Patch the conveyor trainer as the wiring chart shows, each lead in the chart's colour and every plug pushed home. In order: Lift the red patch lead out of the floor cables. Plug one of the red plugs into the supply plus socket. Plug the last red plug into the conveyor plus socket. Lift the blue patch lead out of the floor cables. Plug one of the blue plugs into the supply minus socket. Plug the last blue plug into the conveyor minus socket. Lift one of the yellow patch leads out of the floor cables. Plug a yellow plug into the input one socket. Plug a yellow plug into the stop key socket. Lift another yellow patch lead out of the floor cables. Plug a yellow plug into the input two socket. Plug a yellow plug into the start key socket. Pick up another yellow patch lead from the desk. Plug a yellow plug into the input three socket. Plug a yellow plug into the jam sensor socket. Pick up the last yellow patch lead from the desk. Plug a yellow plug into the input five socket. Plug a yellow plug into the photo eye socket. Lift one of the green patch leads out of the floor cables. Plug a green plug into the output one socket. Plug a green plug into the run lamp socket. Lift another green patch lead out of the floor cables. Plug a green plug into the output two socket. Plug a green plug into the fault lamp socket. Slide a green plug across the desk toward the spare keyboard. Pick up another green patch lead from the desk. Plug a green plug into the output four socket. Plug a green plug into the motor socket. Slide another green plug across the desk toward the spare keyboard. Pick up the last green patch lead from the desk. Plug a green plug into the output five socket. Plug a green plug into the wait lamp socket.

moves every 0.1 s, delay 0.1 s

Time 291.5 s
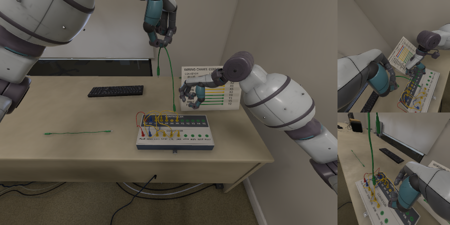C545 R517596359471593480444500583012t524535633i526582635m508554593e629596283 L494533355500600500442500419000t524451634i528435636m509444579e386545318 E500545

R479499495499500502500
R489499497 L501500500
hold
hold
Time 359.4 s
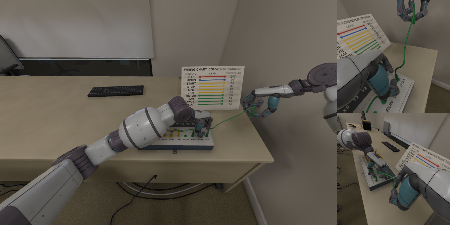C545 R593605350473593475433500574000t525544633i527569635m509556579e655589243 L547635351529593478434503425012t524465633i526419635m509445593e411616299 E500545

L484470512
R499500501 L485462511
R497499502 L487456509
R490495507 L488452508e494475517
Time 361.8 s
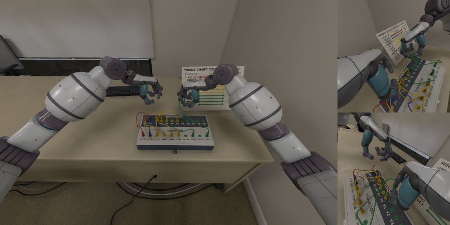C545 R520617377471593479435497576000t525544633i527569635m509556579e616610284 L482605376530593477441499419012t524465633i526419635m509445593e373594293 E500545

R520539500 L500500500
R513536499
R506531499
R502523500
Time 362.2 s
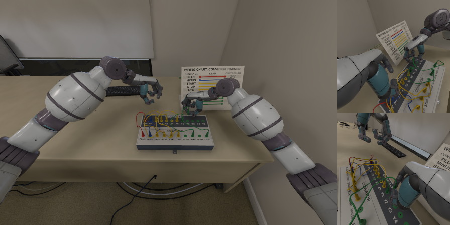C545 R526632377470593479435496576000t525544633i527569635m509556579e618615277 L482605376530593477441499419012t524465633i526419635m509445593e372594293 E500545

R500515500
R500507500
Rt501518491
hold
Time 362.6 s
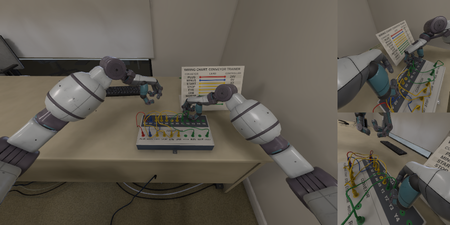C545 R526636377471593480435496576000t525544633i527569635m509556579e618616276 L482605376530593477441499419012t524465633i526419635m509445593e372594293 E500545

hold
hold
R500500500
R500502500
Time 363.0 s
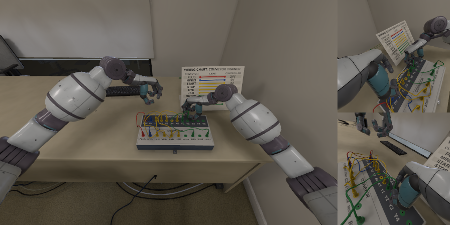C545 R526636377471593480435496576000t524544633i527569635m509556579e618616276 L482605376530593477441499419012t524465633i526419635m509445593e372594293 E500545

R500503499500500501500
R500504498
R501504498
R501505499
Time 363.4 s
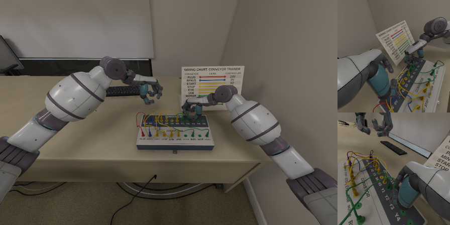C545 R526637376470593480435496576000t524544633i527569635m509556579e618617275 L482605376530593477441499419012t524465633i526419635m509445593e372594293 E500545

R500506500
R500506500
R500506500
R500506500
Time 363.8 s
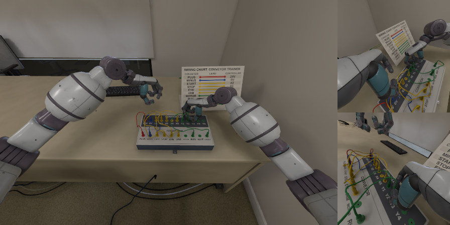C545 R526639376470593480435496576000t524544633i527569635m509556579e618617274 L482605376530593477441499419012t524465633i526419635m509445593e372594293 E500545

R500507500
R500508500
R500509500
R500509500
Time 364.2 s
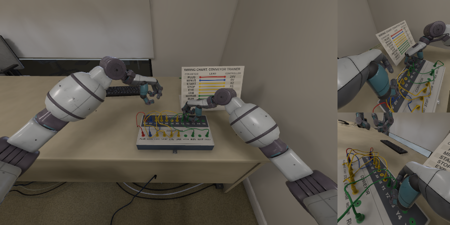C545 R526641376470593480435496576000t524544633i527569635m509556579e617618274 L482605376530593477441499419012t524465633i526419635m509445593e372594293 E500545

R500511500
R500513500
R499514500
R500501501t502518490i503483490
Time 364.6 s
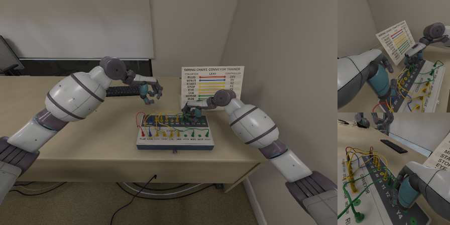C545 R526643376470593480435495576000t524544633i527569635m509556579e617619274 L482605376530593477441499419012t524465633i526419635m509445593e372594293 E500545

hold
hold
hold
hold
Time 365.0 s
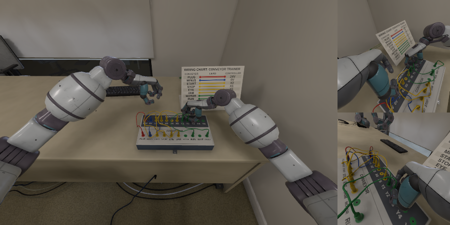C545 R526642376470593480435496576000t524544633i530569635m509556579e617618274 L482605376530593477441499419012t524465633i526419635m509445593e372594293 E500545

hold
R499501500t503516492 L497496501501500501500
Rt501507497i500493496 L494489502502499503500
Rt500499500i500499500 L487478504504498506500
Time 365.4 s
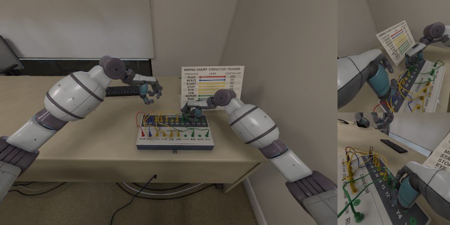C545 R526642376470593480435496576000t524544633i530569635m509556579e617618273 L481603376529593478441500419012t524465633i526419635m509445593e372594293 E500545

Ri500501500 L482468506505497508500
R501499500t500499500 L477459507506496510500
R502497501i500501500 L475454508507496512500
R505492504t500498500i500502500 L474452509508496513500
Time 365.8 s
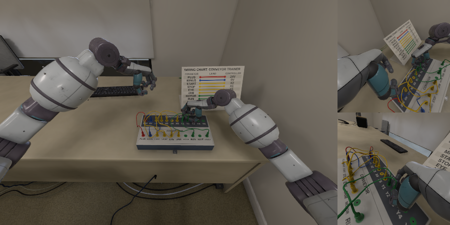C545 R527642376470593480435496576001t524542633i530571636m509556579e617618273 L473590379519597487445499416012t524465633i526419635m509445593e369586295 E500545

R509487506t500494500i499507499m500499502 L475454508507496512500
R513481509t500491501i498511499m500499507 L479462507506496510500
R516478510t500494500i497508500m500500507 L484471505505497508500
R517471512t500498500m500500508 L490483503503499506500
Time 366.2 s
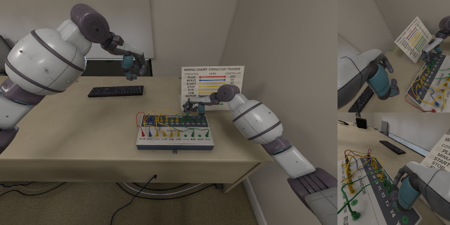C545 R530636379470593480435496576011t524536633i529580635m509555583e618616275 L462572383504600498451500413012t524465633i526419635m509445593e367573299 E500545

R516463511i498500500m500500507 L495492502
R513454509m500499506
R511448507500501500500
R510444504501502498500
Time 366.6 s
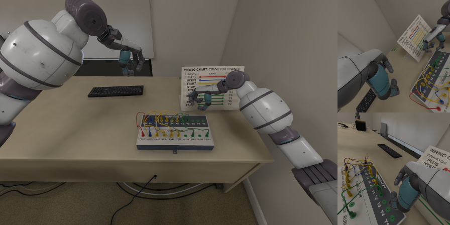C545 R537620383470593480435495576012t524535633i526581635m509554592e621609280 L460569383500600500451500413012t524465633i526419635m509445593e367570300 E500545

R512444501502503495500
R515444499504506492500
R517445497505508490500
R519447495506509488500
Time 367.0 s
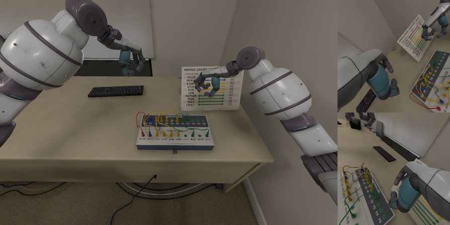C545 R544594383478597487442498581012t524535633i526581635m509554593e627596286 L460569383500600499451500413012t524465633i526419635m509445593e367570300 E500545

R520448494507509487500
R519453495506509487500
R516460496505508489500
R511472498504505492500
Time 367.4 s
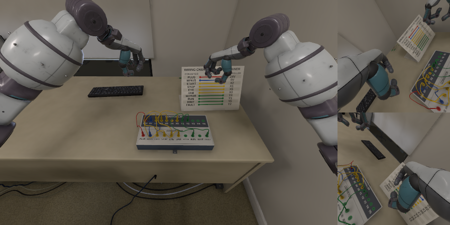C545 R551577382493600497451499587012t524535633i526581635m509554593e631586289 L460569383500600499451500413012t524465633i526419635m509445593e367570301 E500545

R507483499502503495500 L500500500
R503492499501501497500
hold
R500500500500500500500
